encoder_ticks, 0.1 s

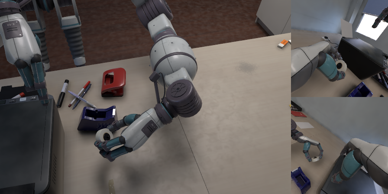R joints 51 6 -35 122 2 -104 31, 649 48 302, 16 4 -99, 98 12 16, 63, tips 22 0 153, 21 112 155, 8 54 93. L joints 46 30 -18 75 96 -73 -14, 719 177 114, -37 -71 -59, -85 52 -9, 44, tips 22 -24 153, 34 -89 155, 8 -88 154. Torso joints 508. Camera 1114 190 764, -62 16 -77, 24 97 1
2630,2117,1650,3438,2072,865,2405,63,22,0,153,21,112,155,8,54,93,2571,2388,1848,2903,3144,1214,1885,44,22,-24,153,34,-89,155,8,-88,154,508

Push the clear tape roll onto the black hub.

2622,2172,1572,3496,2088,946,2454,50,22,10,153,21,102,155,8,54,93,2595,2405,1833,2915,3179,1124,1891,30,23,-43,149,33,-80,153,8,-78,151,509
